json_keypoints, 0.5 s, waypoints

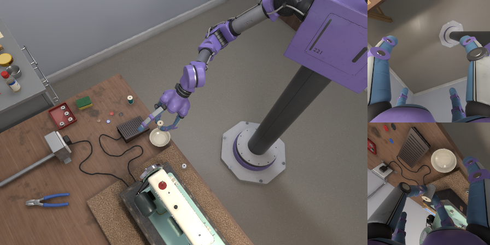R 612 -456 151, 54 -19 -82, 33 95 0, 19, tips 0 -19 178, 116 0 177, 0 19 179, -117 0 177. L 329 363 560, 0 0 -100, 0 -100 0, 195, tips 0 110 179, 110 0 179, 0 -110 179, -110 0 179. Camera 1045 -140 1174, -43 -21 -88, -55 83 7
{"right": {"points": [546.8, -433.3, 248.8, 605.5, -474.3, 150.6, 618.3, -437.2, 150.6], "thumb": [0.0, -19.5, 178.3], "index": [115.8, 0.0, 176.8], "middle": [-0.1, 19.3, 178.8], "ring": [-116.6, 0.0, 176.6]}, "left": {"points": [328.4, 363.6, 679.8, 328.5, 255.7, 560.0, 328.5, 471.1, 559.6], "thumb": [0.0, 109.8, 178.8], "index": [109.9, 0.0, 178.8], "middle": [0.0, -109.9, 178.8], "ring": [-109.9, 0.0, 178.8]}}

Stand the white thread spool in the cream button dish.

{"right": {"points": [539.3, -441.9, 162.6, 600.5, -475.8, 64.3, 608.5, -452.7, 64.3], "thumb": [0.0, -12.5, 174.6], "middle": [0.0, 7.0, 172.5], "ring": [-116.3, 0.0, 176.8]}, "left": {"points": [328.5, 363.4, 679.7, 328.6, 255.7, 559.8, 328.5, 471.1, 559.7]}}
